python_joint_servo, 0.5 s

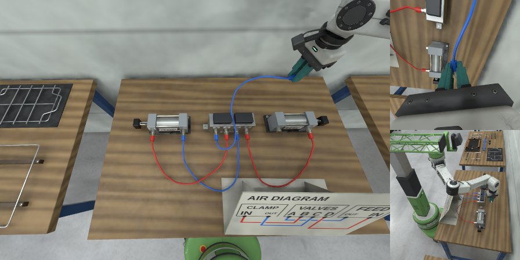R joints 61 93 -102 108 89 -78 117, 839 -143 1097, 1 0 -100, 94 35 1, 14. Torso joints 576. Base. Head 0 69. Camera 498 195 1471, 36 0 -93, 0 -100 0
arm.servo_j([1.065, 1.627, -1.776, 1.885, 1.552, -1.354, 2.036])
arm.gripper.move(0.014)
torso.move(0.576)
base.move(0.000, 0.000, 0.000)
head.move(0.000, 1.201)

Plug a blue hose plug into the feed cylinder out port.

arm.servo_j([1.142, 1.715, -1.656, 2.106, 1.648, -1.421, 1.863])
arm.gripper.move(0.000)
torso.move(0.584)
